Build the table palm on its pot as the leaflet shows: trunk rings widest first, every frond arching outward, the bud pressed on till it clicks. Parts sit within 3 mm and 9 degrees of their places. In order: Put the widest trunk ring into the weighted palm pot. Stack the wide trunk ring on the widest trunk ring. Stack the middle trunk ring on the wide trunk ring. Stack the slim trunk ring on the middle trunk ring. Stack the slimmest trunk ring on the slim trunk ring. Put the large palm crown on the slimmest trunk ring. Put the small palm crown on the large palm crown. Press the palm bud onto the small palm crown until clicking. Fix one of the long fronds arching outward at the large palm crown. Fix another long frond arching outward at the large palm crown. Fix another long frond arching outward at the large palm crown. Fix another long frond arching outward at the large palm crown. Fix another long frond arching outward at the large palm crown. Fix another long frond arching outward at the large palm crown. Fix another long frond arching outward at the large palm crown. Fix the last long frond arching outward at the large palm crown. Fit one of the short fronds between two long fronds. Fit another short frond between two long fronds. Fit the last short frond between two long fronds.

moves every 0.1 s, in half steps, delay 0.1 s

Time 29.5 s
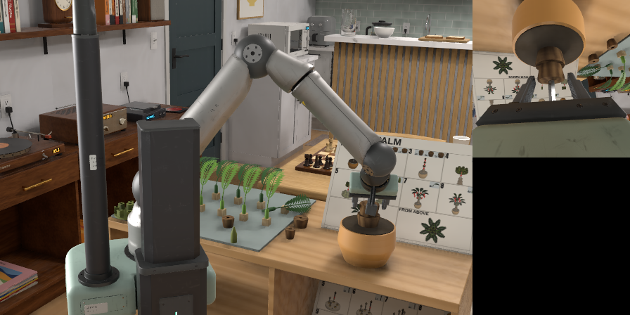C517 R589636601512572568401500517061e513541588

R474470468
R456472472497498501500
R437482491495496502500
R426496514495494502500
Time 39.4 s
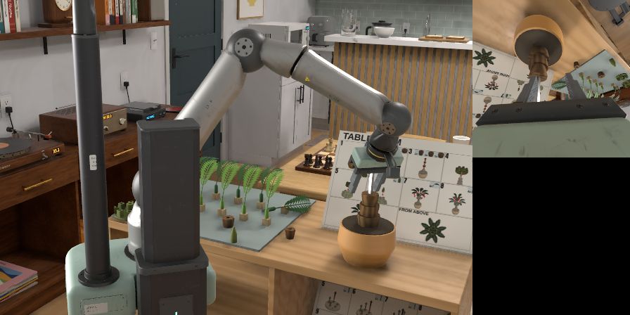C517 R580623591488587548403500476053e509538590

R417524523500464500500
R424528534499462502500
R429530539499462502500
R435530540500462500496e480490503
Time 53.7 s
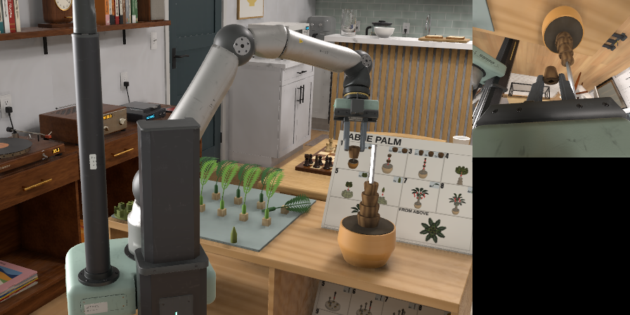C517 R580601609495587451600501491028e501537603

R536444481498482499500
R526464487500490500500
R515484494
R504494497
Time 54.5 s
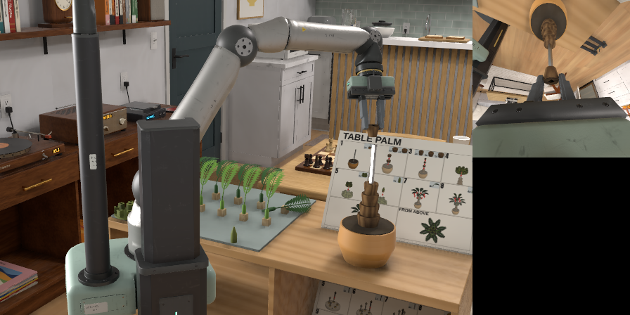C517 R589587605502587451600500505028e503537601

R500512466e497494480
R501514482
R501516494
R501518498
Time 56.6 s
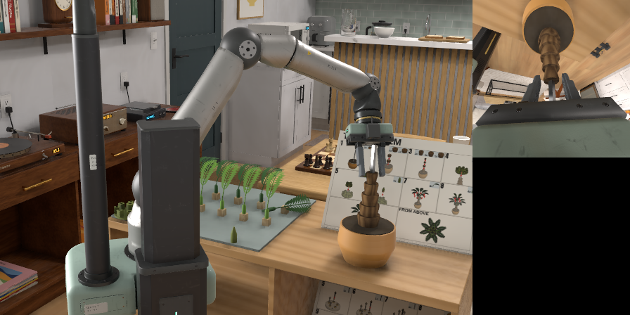C517 R589616598503586450600500505040e505538601

R494470524
R477472542
R457484554
R434500558
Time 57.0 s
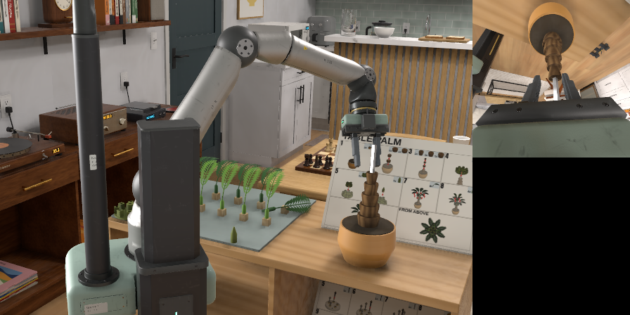C517 R585611605503586450600500505040e503538602

R417512552
R409520546
R408524543
R407526540
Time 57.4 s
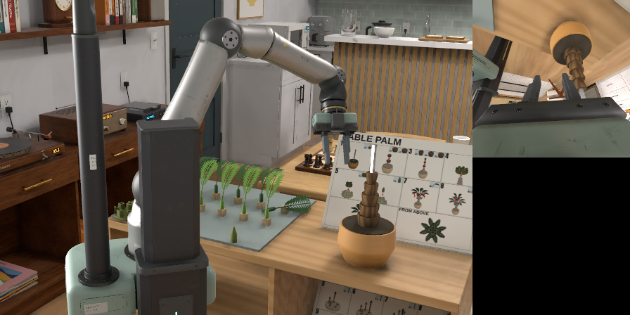C517 R567614617503586450600499506040e493533603

R406528538500500500540
R406528535500500500540
R406528535501500503540
R408530534501496503528
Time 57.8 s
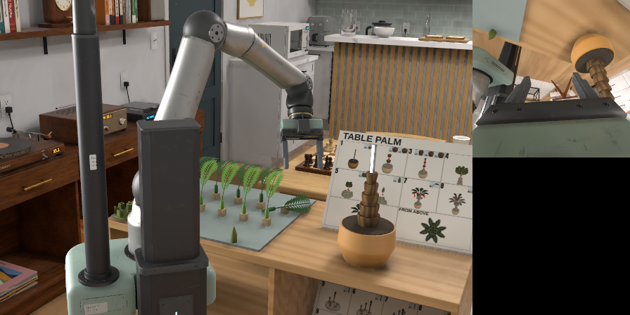C517 R546620625504586450600499506094e483529602

R408530534502490501500
R407530533504486502500
R407530533504484502500
R408530534504482500500
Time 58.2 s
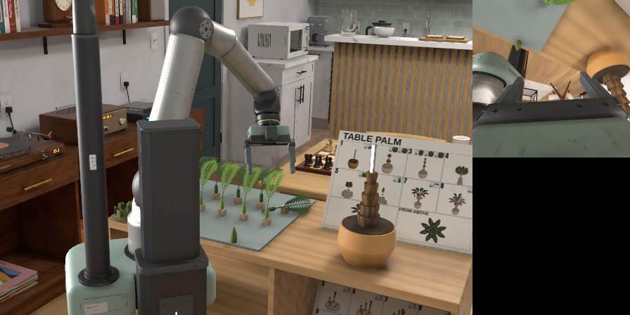C517 R525627633507587451599500514108e476527601

R408530534506482501500
R407530533505480503500
R408530534505478503500
R408530534505478503500
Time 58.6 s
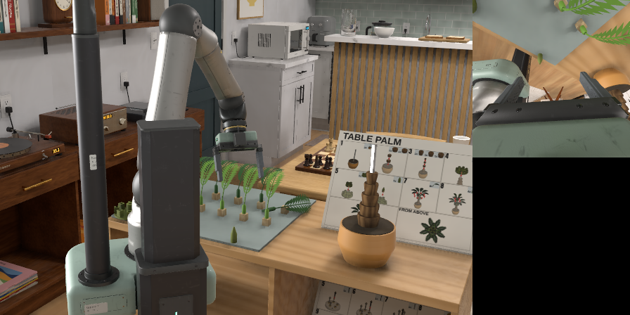C517 R505634640514589456596500529108e469526600

R408530534505476503500
R408530534505476503500e491504516
R407530533504476505500
R407530533504476505500
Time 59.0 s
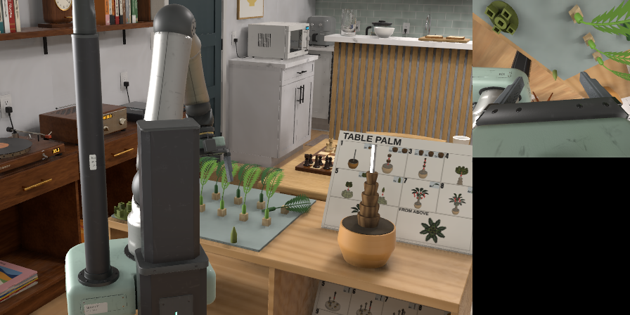C517 R484640648520590462589500546108e466526603

R406530535505476503500
R407530533505478503500
R407530533504478505500
R406530535503478504500
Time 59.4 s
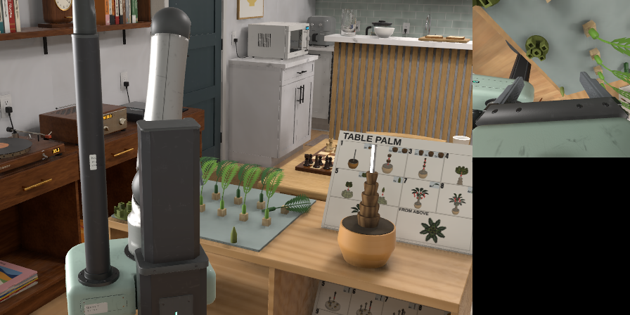C517 R463647655524592469579500561108e463528610

R406528535503480504500
R407528533503482504500
R408528532503484504500
R410528531503486504500
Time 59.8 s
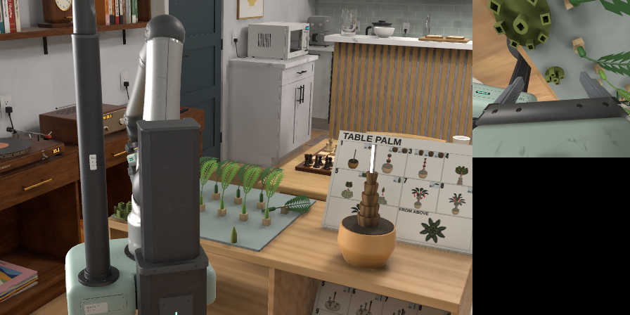C517 R442653663526593475569500573108e458533621

R417524527503488504500
R437518520
R458514511502496501500
R479506505
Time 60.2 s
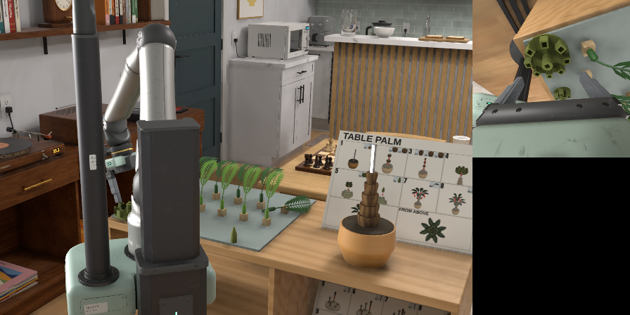C517 R426658668527594478563500577108e451539631

R495502502
hold
hold
R500520500
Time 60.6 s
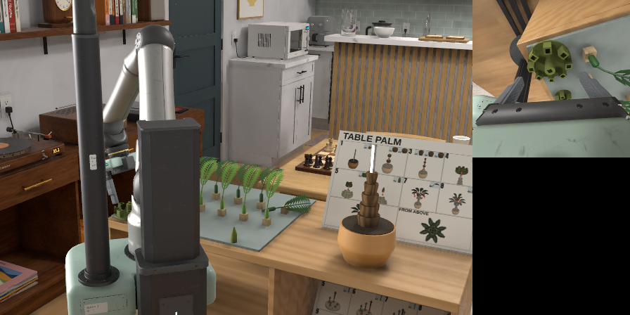C517 R425659669527594478563500578108e450540632

R498540499e499520527
R498544499
R500538500
R498524499502500501500
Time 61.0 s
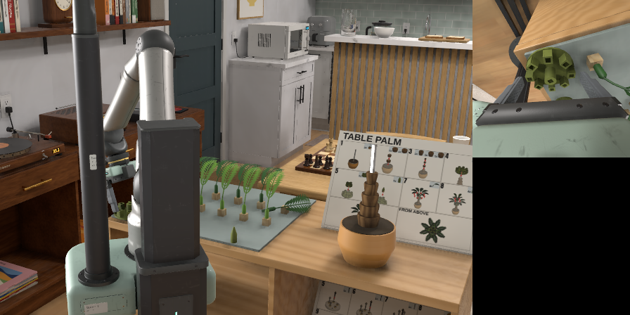C517 R424667669527594478563500578108e449543637

hold
R500500500
hold
R500500500500500500460
R500500500500500500460
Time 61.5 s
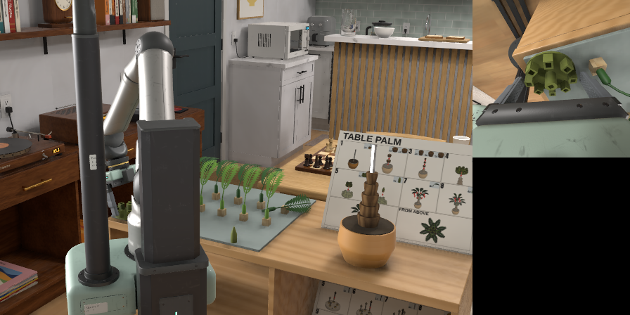C517 R424669669526594479563500578108e449544638

R500500500500500500460
R500500500500500500490
R501490498500500500490
R502470496500500500490
